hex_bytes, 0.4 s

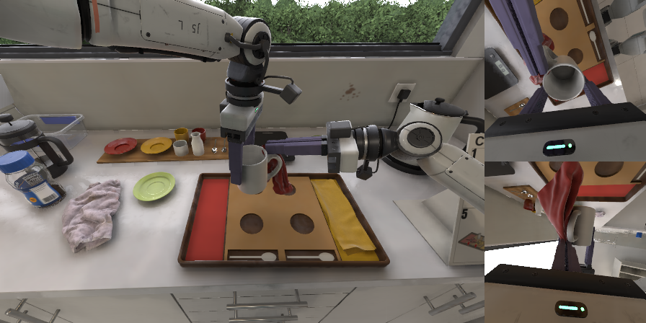R 68 252 364, -92 25 29, -31 -1 -95, 3. L 0 299 349, -2 100 2, -31 1 -95, 78. Base. Head -3 39. Camera 465, 0 63 78, 100 0 0

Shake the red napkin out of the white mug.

94480187788B7BA83FFFF7CA7EA94A7F57C588C79B800800800800800
